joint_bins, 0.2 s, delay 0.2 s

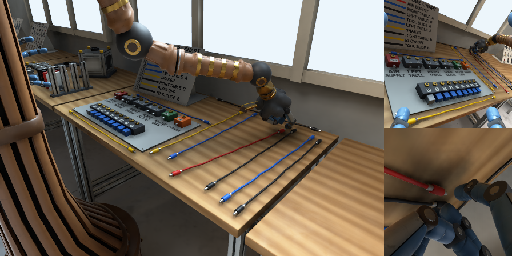R joints 6 17 36 65 13 -49 -41, 727 -549 42, 59 -9 -80, 79 -11 60, 0, tips 0 33 119, 25 0 179, 0 -1 161, -25 0 179. L joints 13 -56 33 98 126 -90 34, 123 296 244, 84 -55 1, -19 -26 95, 195, tips 0 110 179, 110 0 179, 0 -110 179, -110 0 179. Torso joints 622. Camera -220 -1006 505, 63 64 -44, 72 -70 0

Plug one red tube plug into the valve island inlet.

128 128 128 128 128 128 128 0 128 128 129 128 128 128 128 128 128 128 128 128 128 128 128 128 128 128 128 255 128 128 128 128 128 128 128 128 128 128 128 128 128
